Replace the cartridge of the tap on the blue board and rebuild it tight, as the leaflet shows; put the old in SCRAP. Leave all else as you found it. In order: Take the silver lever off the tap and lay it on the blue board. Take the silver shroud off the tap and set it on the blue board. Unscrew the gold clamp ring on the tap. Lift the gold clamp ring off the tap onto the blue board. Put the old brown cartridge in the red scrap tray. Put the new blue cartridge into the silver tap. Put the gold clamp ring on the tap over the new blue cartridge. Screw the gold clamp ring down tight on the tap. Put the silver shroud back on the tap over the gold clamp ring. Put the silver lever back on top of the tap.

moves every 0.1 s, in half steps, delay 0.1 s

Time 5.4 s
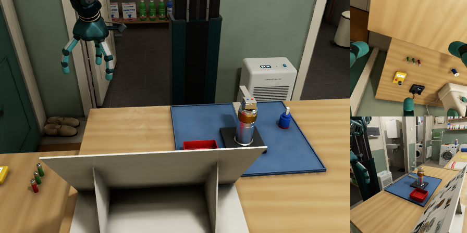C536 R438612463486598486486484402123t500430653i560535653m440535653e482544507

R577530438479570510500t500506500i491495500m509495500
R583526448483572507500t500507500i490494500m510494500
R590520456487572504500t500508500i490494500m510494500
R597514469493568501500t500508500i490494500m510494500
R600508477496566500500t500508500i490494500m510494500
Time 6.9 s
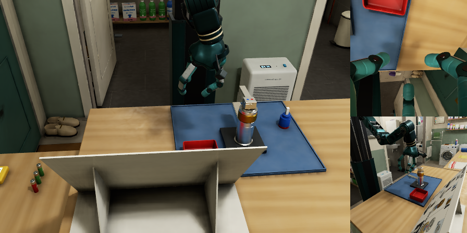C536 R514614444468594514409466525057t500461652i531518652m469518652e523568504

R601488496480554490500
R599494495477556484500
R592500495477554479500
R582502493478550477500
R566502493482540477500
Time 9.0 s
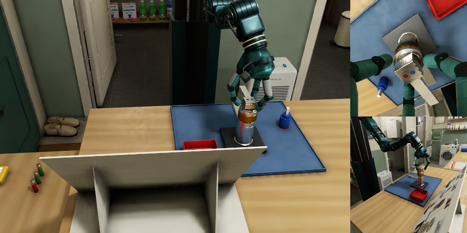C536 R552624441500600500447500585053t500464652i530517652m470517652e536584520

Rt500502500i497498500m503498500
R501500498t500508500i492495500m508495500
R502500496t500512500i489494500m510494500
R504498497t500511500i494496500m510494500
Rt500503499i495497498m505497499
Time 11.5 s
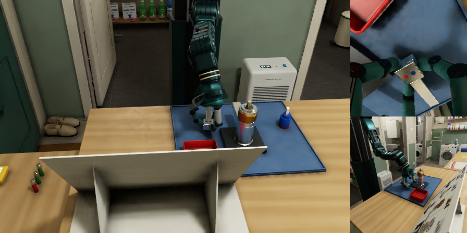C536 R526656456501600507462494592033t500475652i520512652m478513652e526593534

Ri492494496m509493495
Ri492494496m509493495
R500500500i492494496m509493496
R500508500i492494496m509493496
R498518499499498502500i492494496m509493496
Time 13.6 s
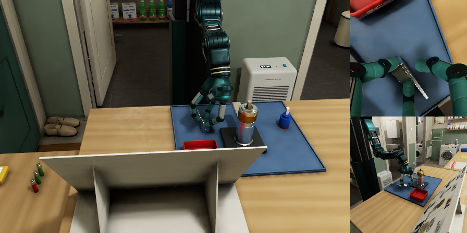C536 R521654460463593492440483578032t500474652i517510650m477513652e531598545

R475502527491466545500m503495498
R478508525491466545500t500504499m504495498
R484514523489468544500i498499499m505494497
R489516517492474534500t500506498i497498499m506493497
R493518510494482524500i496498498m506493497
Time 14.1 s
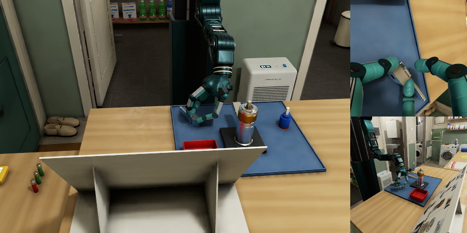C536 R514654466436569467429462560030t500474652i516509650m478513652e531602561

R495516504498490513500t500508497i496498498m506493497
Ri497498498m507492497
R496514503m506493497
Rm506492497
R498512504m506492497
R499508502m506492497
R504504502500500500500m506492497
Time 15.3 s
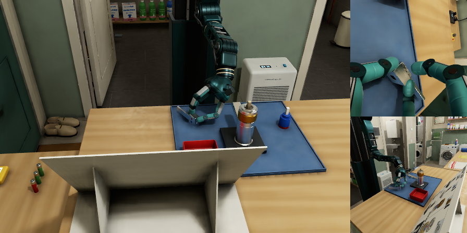C536 R516654468431559457428456554026t500475652i511507648m479512651e531603567

R513512509m506492497
R515514510m506491497
R514516512m506491497
R513520514m506491497
R512522513m506491497
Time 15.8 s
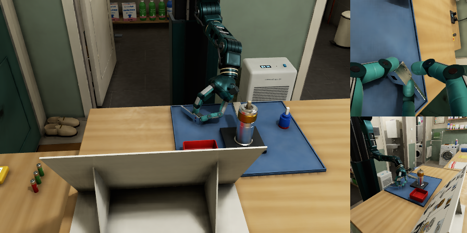C536 R519655470431559457428456554026t500475652i511507648m479512651e531603568

R507518508m506491497
Rm506491497
Rm506491497
R501510503m506491497
Rt500505498m505493498
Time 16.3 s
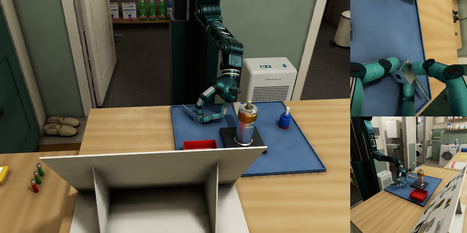C536 R520657471431559457428456554026t500475651i511507648m478513651e531603568

R501504503501500498500t500502499m502498499
R501500503500500500500t500499500m499500500
R502500501t500499500i501501500
R500498500t500498500i502501500m499501500
R500488500t500498500i503502501m498501500
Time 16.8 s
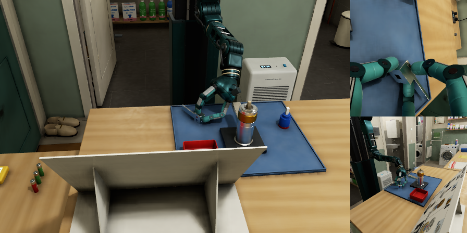C536 R520656471431558457428456554028t500474652i511507648m477513652e531603569

R500476500t500495500i507504502m496502500
R496468503503500495500t500495500i511507503m495503500
R489466508509500487500t500497500i512507503m497502500
R479468514520502470500t500499501i509505503
R472472519532502451500i506503502
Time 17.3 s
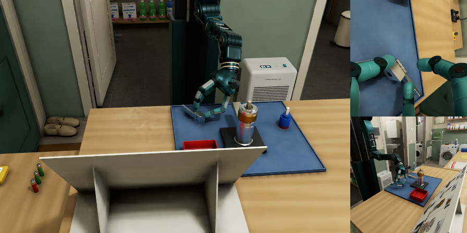C536 R520650472434563459426458553043t500468652i521512650m472516652e531603570

R469480520537502440500
R468488522538500439500m500500501
R471498521537500440500
R476508517535502444500
R481514511529502456500i501501500
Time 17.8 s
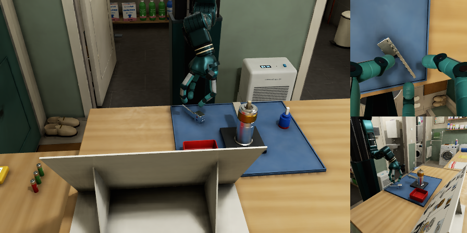C536 R513647479476596484411484543047t500468653i527516652m472516653e527602559

R488514505520502470500
R496510503511500483500
hold
hold
hold
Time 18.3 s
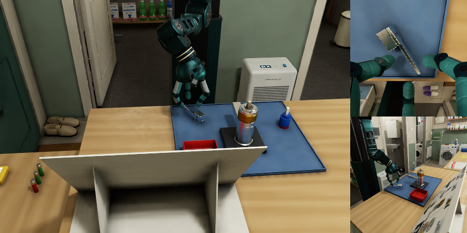C536 R511650481500600500409500542048t500468653i528516652m472516653e520599549

R500514500t500505500i496498500m505497500
R500528500
R500534500t500506500m505497500
R500530500t500505500i496498500m505497500
R501524498i496498500
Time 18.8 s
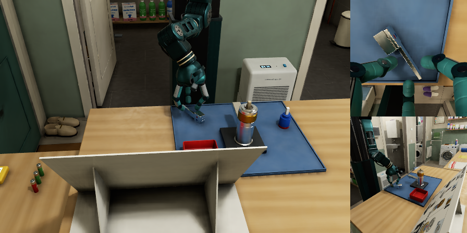C536 R511655481500600500409500542039t500473653i525514652m476514653e520599549

R501518498i496498500
R500510500t500503499i497498499m504498498
R500504500t500500499i498499500m501500500
Rt500499500
Rt500499501
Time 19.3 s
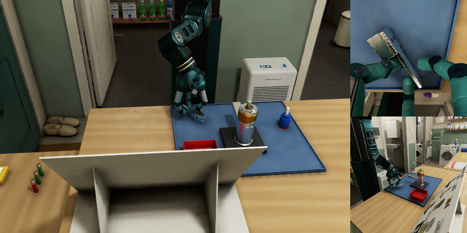C536 R512659481500600500409500542029t500478652i520512652m481511652e520599549

hold
Rt500502500i498499500m503498499
R498500499t500506500i496498501m505497500
Ri496498500
Rt500505500i496498500m504498500
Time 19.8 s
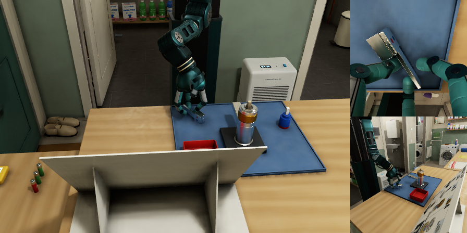C536 R511659481500600500409500542024t500480653i518510653m483510653e520599549

Rt500505500i495497500m505497500
Rt500505500i495497500m505497500
Rt500505500i495497500m505497500
Rt500506500i495497500m505497500
Rt500506500i499499500m505497500
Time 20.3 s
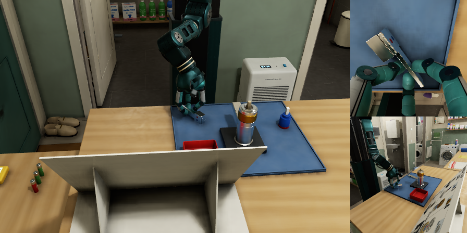C536 R511659481500600500409500542010t500487653i513507653m489506653e520599549

Rt500506499m505497499
Rt500505499i496498498m502499499
Rt500506497i489494495m507496496
R500498500t500510494i483490491m512493492
R500490500499502502500t500513492i479488488m516491489
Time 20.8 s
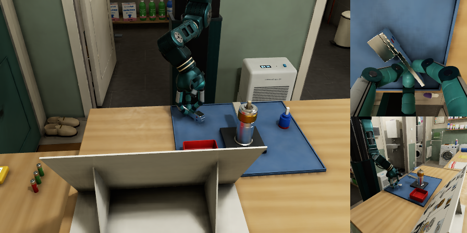C536 R511659480500600500409500542004t500491653i513507654m493504653e520599549

R500482500497502505500
R504480502492508520500
R507484504485516537500
R511488505480520548500
R511490505475520553500
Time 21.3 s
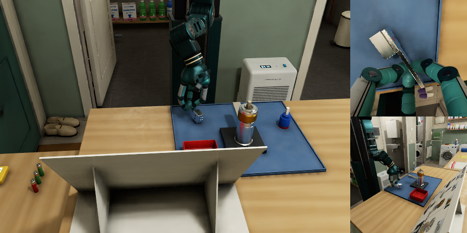C536 R511655481480598493415486550002t500493652i512507654m494503652e525601555

R510496503474522554500
R508502502474522554500
R506508501477522553500
R504512500478520552500
R504514497481514542500
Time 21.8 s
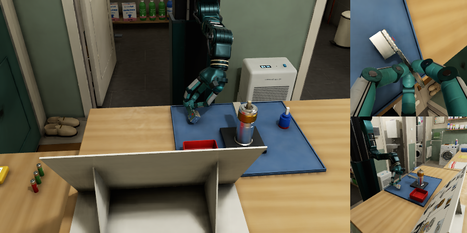C536 R512655481434573483441463571002t500493652i512507654m494503651e531603569

R504512497485510528500
R502508501493506514500
R499502502495502504500
hold
hold
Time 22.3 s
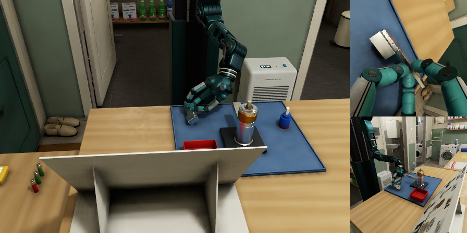C536 R513656481421558482452460578002t500493652i512507654m494503651e532603567

R500502500500500504500
R503504499500500509500
R503506499499500511500
R501506498498500513500
R500504500496500512500
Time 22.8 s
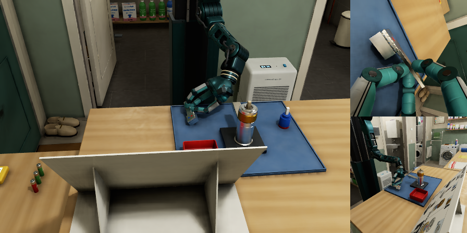C536 R513657481417553482455457579002t500493652i512507654m494503651e532603566

R500502500498500508500
R500502500500500504500
hold
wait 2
Rt500509495i483490489m512493492
R500500500500498500500t500498498i493496494m501499497
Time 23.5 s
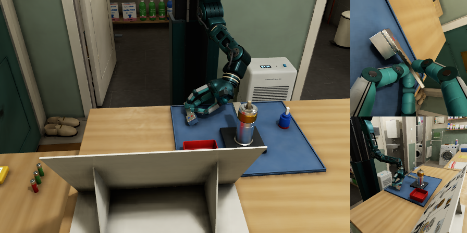C536 R513658481415548481458456579002t500493652i512507654m494503651e533602565

Rt500486500i505503498m488507500
R499500502500500500500t500482501i510506499m484509501
R499500502500502500500t500482502i511506500m482510503
R502500501t500487501i508505501m489506502
R507498499i503502500m496502501
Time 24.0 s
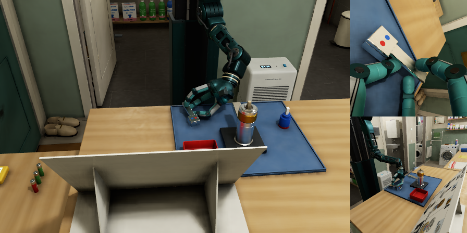C536 R512658481415548481457456579029t500476652i519511652m481511652e533602565

R511498501
R514496503t500500499m501499500
R513494505t500502499
R513494505t500503500
R515496506t500500499i499499500m502499499
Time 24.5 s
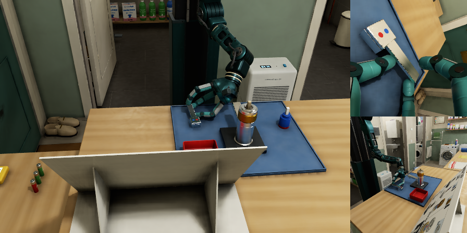C536 R515657481415548481457456579038t500470652i522513652m478513653e533602565

R516492504t500505498i492495497m509495496
R518486505t500502500i499500500m500500499
R519482503t500501500i498499499m502499499
R519480503t500505499i494497498m505497498
R513486502t500500501i503502501m497502502
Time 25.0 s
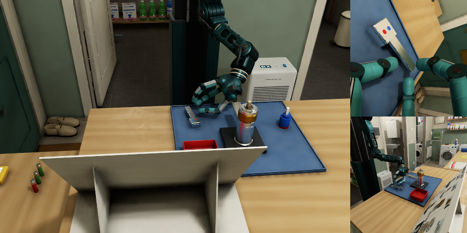C536 R520654483415548481457456579031t500473652i519511651m481511651e534602565

Rt500501500i499499500m501500500
Rt500499501i506503502m494503502
Rt500500501
R499498497501502498500t500497501i506503501m494503501
R503486486498508490500t500491501i509505501m491505501
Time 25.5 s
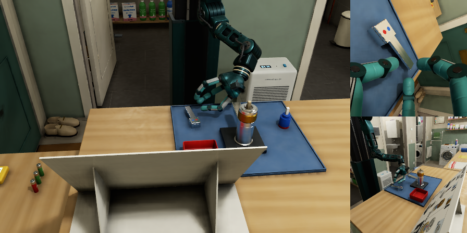C536 R521652483415548481457456579032t500475652i520512652m480512652e534602565

R507470472496516478500t500486500i513507500m487507500
R514454455494524463500t500488500m489506500
R520442443491528455500
R527430433492526451500
R532424429490522450500
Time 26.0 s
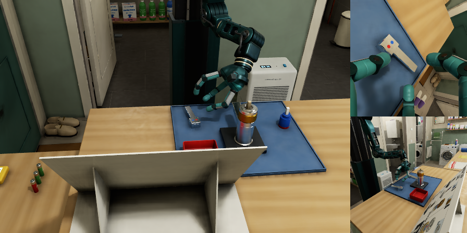C536 R525644474427568492462469587061t500461653i533519652m466519652e537601556

R534424430492516451500
R536426431492510453500
R537428431494504454500
R541434433498496456500
R552450434504486457500
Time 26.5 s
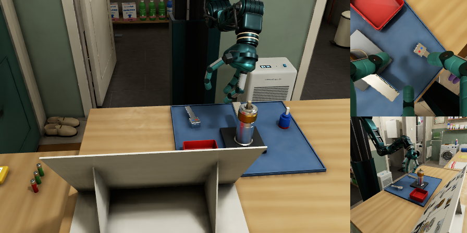C536 R535625456463593494465492593063t500460653i534520652m465520652e538594536

R561470437508478457500
R560498450512474463500
R549526462513476471500
R530544481508484484500
R509548496503494495500
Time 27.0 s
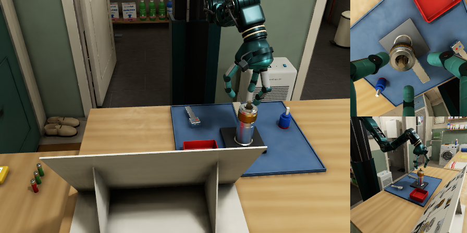C536 R550620441497600499447499585064t500460653i534520652m465520652e536583519

R501546503
R499536502
R501522503
hold
hold
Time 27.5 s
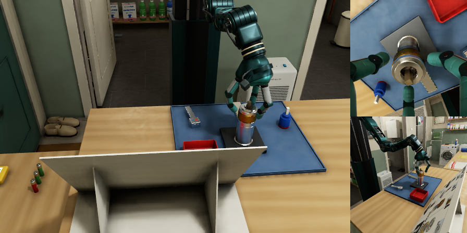C536 R552630441499600500445499584064t500460653i534520652m465520652e536584520

hold
Rt500503500i498499500m502499500
R499498502t500509500i493496500m507496500
Rt500512500i490494500m510494500
Rt500502500i498499500m502499500
Rt500506498i493496498m508495498
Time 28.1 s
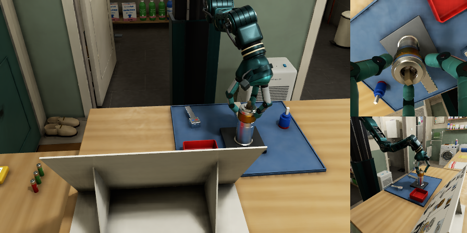C536 R552630441499600500445500584051t500467653i529517652m470517652e536584520

R500498500t500511495i486492494m515492494
R502486501t500516494i481489492m520489492
R502470501
R502460501
R501464503
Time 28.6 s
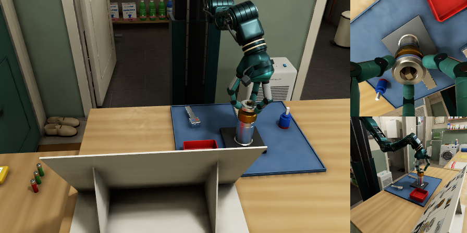C536 R552626441500600500445500584046t500469652i527516651m472516652e536584520

R500476500
hold
hold
hold
R500484509
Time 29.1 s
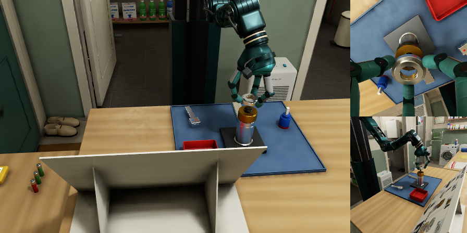C536 R552622441499600500445500584046t500469652i527516651m472516652e536583518

R503466520
R509464543
R517472567
R522494585
R522516592
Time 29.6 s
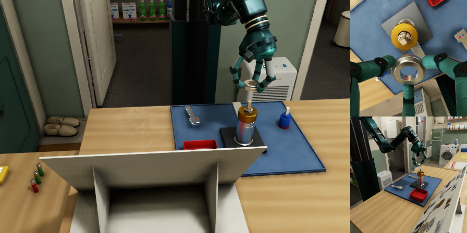C536 R555615452500600499445500584046t500469652i527516651m472516652e537587523

R520538589
R518556579503500499500
R512572565
R509582552
R509590539
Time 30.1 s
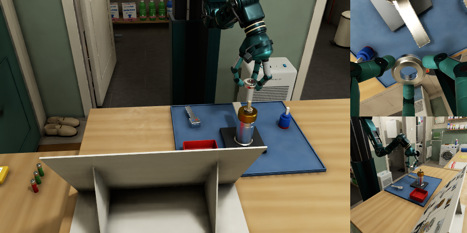C536 R559628473500600500445500584046t500469652i527516651m472516652e537598544

R508596529
R503594520
R500590513
R501576507
R501560503
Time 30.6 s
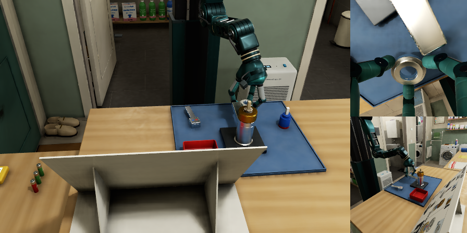C536 R560653479500600501445499584046t500469652i527516651m472516652e534601556

R501544503
R499530502
R500514500
hold
hold
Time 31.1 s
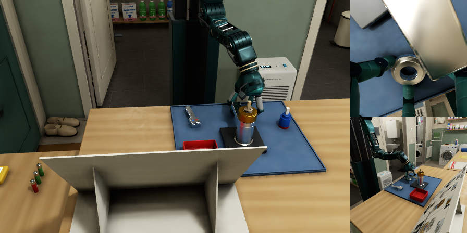C536 R560661479500600500445500584046t500469652i527516651m473516652e534601557

Rt500507498i491495497m509495497
Rt500501500i499500500m500500501
Rt500499500i501500500m499500500
R502502501t500498500i501501500m499501500
R502488501t500498500i502501500m498501500
R500470500t500498500i502501500m498501500
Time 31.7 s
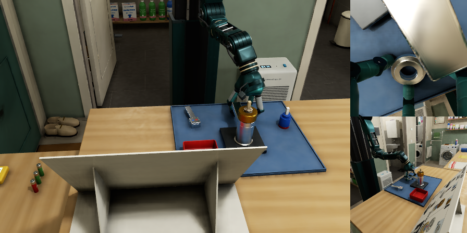C536 R560661479500600501445500584050t500467652i529517652m471517652e534601557

R499448497500502500500t500493500i506504500m493504500
R498432495502504501500m494503500
R497420483505506503500
R498414470507508504500
R492416453507510504500t500499500
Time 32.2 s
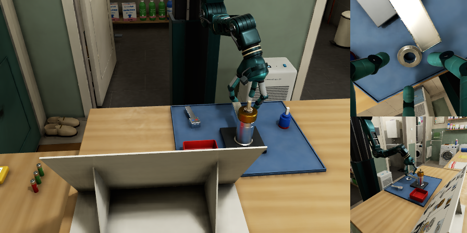C536 R560644477499600502448498585064t500460652i535520652m465520652e535601554

R488426440507510504500i501500501
R487438428509510505500
R486448421509512505500
R483458415509512505500
R478472412509512505500
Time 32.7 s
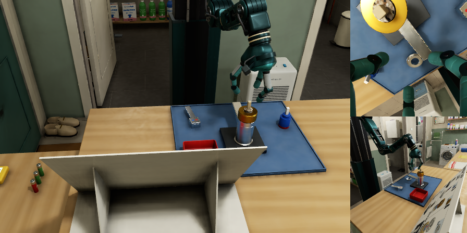C536 R557627459496599510457489590066t500459652i536521653m465520652e539592532

R478490412509516505500
R481506423509516505500
R489524452506510505500
R497540480503506504500
R502542496
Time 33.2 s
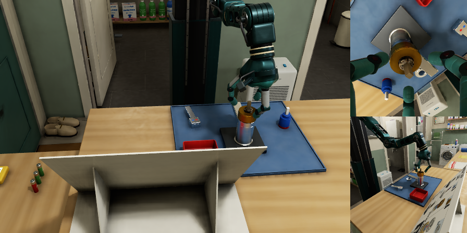C536 R552628441493598520468479593066t500459652i536521653m465520652e540576511

R502534501
R499520502
hold
hold
hold
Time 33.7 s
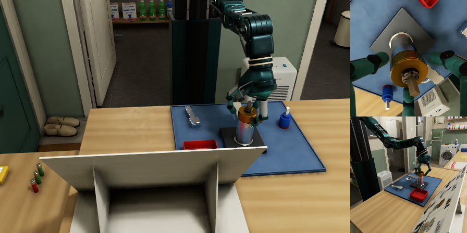C536 R552634441493598519469480593066t500459652i536521653m465520652e540576511

Rt500502501i497498500m502499501
R500500500t500507501i492496500m507496501
Rt500511500i489494499m510494500
Rt500513500i490494500m511494500
Rt500505498i494497498m506497498
R500500500500496500500t500516494i480488491m519489491
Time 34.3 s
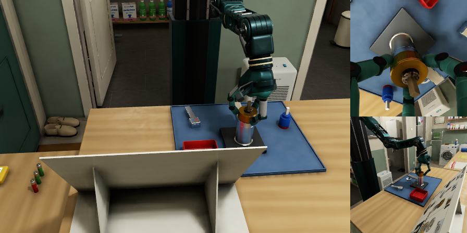C536 R552634441493598519469480593050t500467653i529517653m472516653e540576511

R500502500500476500500t500527487i466480479m533481480
R503500499500450500500t500533483i461477473m538478474
R502498501500424500500t500531484i462478474m537479475
R502498501501404498500m537479476
R502498501501392498500
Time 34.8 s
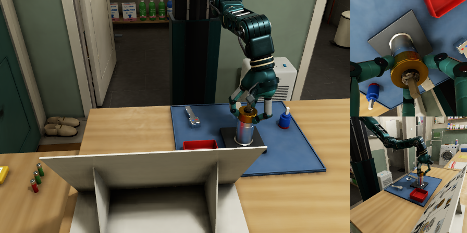C536 R552634441487598516440480577046t500469652i527516652m473516652e539575511

R501496503500386500500t500530485i462478475
R501496503500382500500
R502498501502382501500
R499496502502384501500
R499496502500384500500
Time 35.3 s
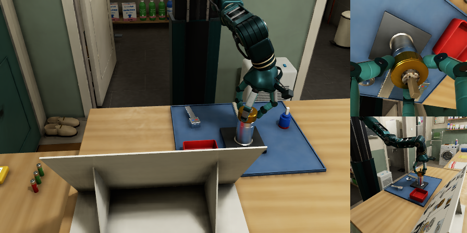C536 R552634441480598497403480486046t500469651i527516652m473516652e539569506

R498498499500382500500
R498498499500382500500
R498498499499384502500
R499498497499384502500
R499498497499382502500
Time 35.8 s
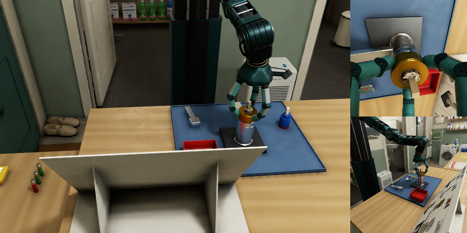C536 R552634441494598481467480408046t500469651i527516652m473516652e541560500

R500496496499382502500
R500498496499382502500
R500498496497382501500
R500498496497384501500
R503498495497382501500
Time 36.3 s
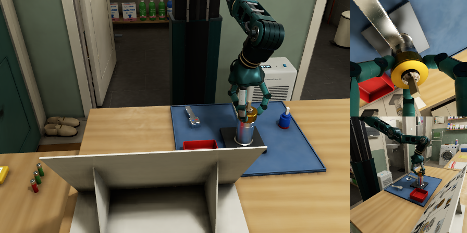C536 R552634441514598486566480427046t500469651i527516652m473516652e544560500

R503498495497382501500
R503498495497382501500
R505498496497382501500
R505498496496382498500
R506498496496382498500
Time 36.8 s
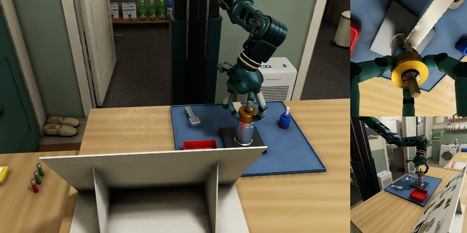C536 R552634441519598506595480524046t500469651i527516652m473516652e544569506

R505498498496382498500t500529486i461478474m538480476
R505498498498388499500i461478474m538480475
R505498498498398499500i461478474m538480475
R505498498498416499500i461478474m538480475
R504498500499438497500i461478474m538480476
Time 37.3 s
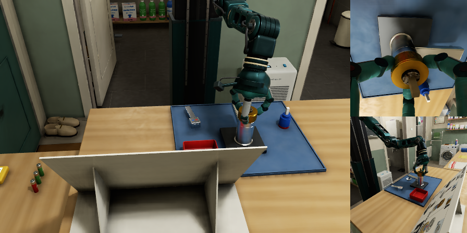C536 R552634441505598520528479594046t500470651i527516652m473516652e542575511

R503498499499466497500i461479474m538480475
Ri461478474m538480475
Ri461478474m538480475
Ri461478474m538480475
Rt500522491i469483483m530484484
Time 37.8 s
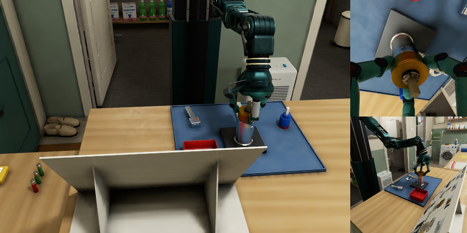C536 R552634440500598520499480598046t500470651i527516652m473516652e541576511

R502498501500500500500t500508497i488494496m511494496
Rt500499500i500500501m500500501
Rt500499500i501500500m499500500
R502498501500506500500t500498500i501501500m499501500
R500500500500528500500t500498500i501501499m499501499
R497500501500556500500t500494500i504502499m495503499
